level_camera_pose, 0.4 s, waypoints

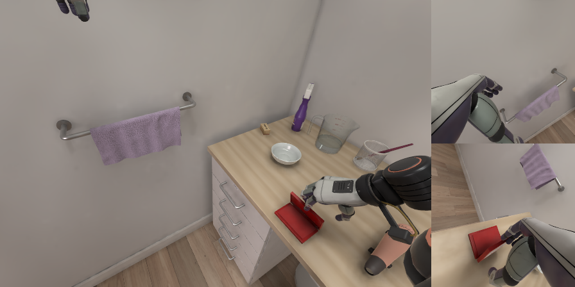R 289 453 267, 19 98 12, -86 10 50, 61, tips 15 10 122, 21 86 123, 4 85 122, -13 86 119, -27 87 105. L -230 19 389, 0 100 0, 50 0 -86, 93, tips 15 10 122, 21 -103 119, 4 -105 123, -13 -106 119, -28 -102 98. Camera 1327, 0 63 77, 100 0 0
R572613317519598512414510550061t500500500i500500500m500500500r500500500l500500500 L443505347500600500550500414093t500500500i500500500m500500500r500500500l500500500

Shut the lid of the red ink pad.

R567619313520597512414511550062m501501501r500501500
